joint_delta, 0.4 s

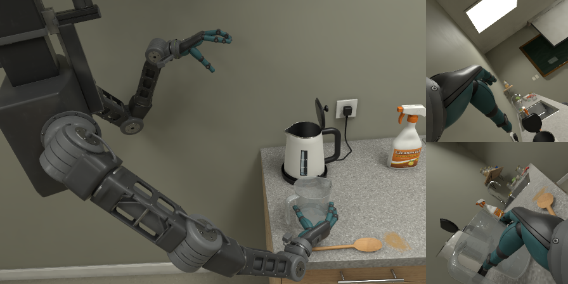R joints 39 34 -79 40 -132 -51 -70, 646 -271 82, 41 91 4, 91 -41 4, 96, tips 15 -6 125, 20 109 123, 4 108 125, -13 105 123. L joints 25 22 -11 136 30 -58 11, 532 107 523, 71 -41 -57, -49 29 -82, 96, tips 15 12 123, 21 -106 124, 4 -106 125, -13 -107 122. Torso joints 559. Base. Camera 151 -905 890, 25 80 -55, 92 -37 -13

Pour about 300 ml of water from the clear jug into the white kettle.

R501497497490497497505489t497536501i500487504m501486502r502487502 B500500500
